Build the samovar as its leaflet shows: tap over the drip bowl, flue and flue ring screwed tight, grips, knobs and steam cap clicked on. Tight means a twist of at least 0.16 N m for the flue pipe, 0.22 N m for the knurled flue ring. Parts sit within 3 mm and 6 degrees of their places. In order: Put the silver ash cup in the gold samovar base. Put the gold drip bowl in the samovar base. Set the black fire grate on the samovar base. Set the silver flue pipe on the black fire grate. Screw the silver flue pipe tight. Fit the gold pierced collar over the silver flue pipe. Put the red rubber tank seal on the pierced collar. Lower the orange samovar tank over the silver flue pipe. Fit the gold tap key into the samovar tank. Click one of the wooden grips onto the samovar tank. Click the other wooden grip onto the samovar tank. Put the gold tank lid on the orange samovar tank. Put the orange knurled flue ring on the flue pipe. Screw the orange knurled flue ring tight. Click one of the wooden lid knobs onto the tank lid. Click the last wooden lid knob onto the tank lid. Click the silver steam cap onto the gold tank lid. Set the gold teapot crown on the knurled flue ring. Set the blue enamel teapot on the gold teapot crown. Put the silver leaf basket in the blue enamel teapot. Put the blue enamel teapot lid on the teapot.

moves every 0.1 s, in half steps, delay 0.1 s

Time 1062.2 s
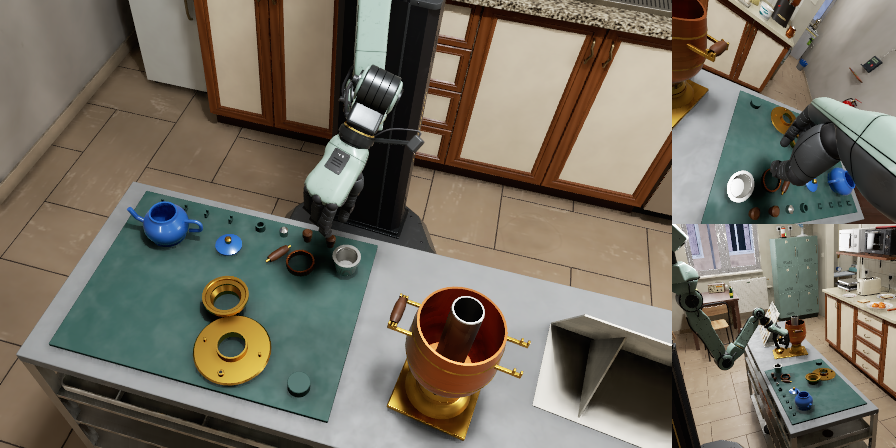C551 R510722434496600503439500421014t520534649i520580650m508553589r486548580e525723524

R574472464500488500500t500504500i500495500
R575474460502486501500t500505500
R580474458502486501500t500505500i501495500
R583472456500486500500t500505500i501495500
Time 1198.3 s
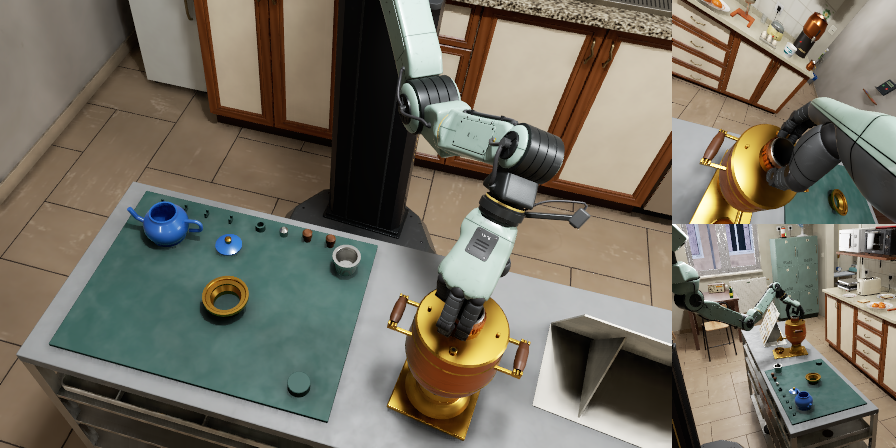C551 R557701374498600502433500426054t520519649i531592650m508592650r486551568e551680472

R499500502500552500500
R499500502500552500500
R499500502500546500500
R499500502500534500500
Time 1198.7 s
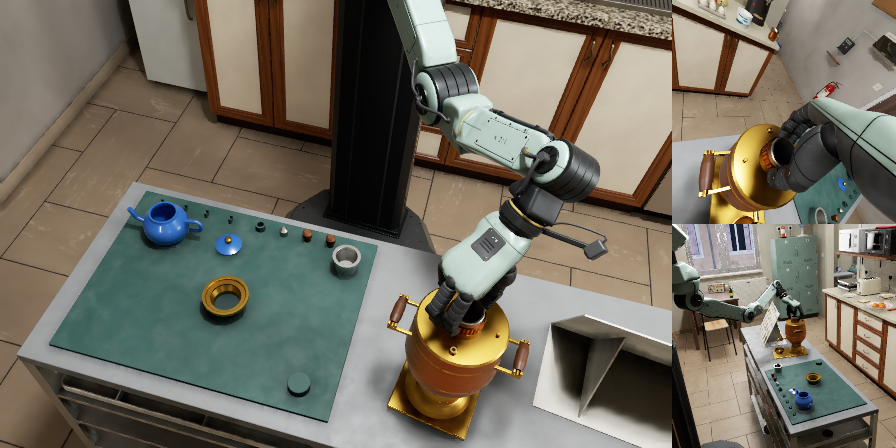C551 R558701374499600503409501458054t519519649i531591650m508592650r486551568e556668467

R499500502502520501500
R499500502502508501500
R499500502500502500500
hold
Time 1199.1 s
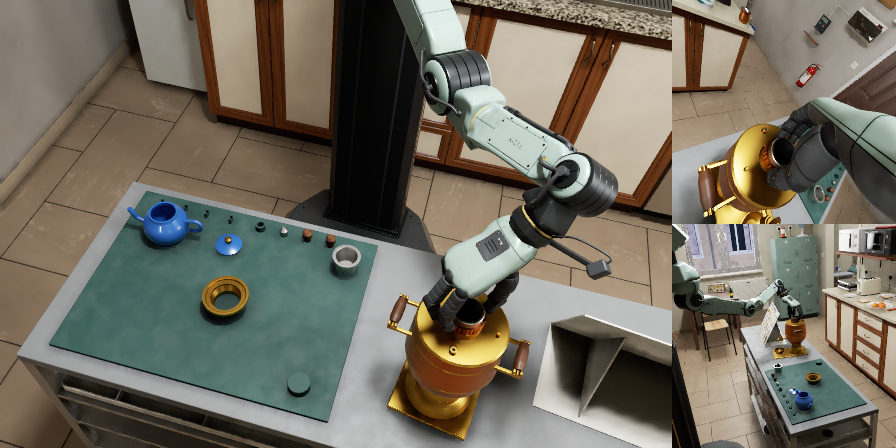C551 R558701374499600504405500470054t519519649i531591650m508592650r486551568e557663465

hold
Rt500507499i500497500m500496499
Rt500501500i500499500m500499500
Rt500499500i500501500m500501500
R499500502
Rt500499500i500501500m500501500
Ri500501500m500501500
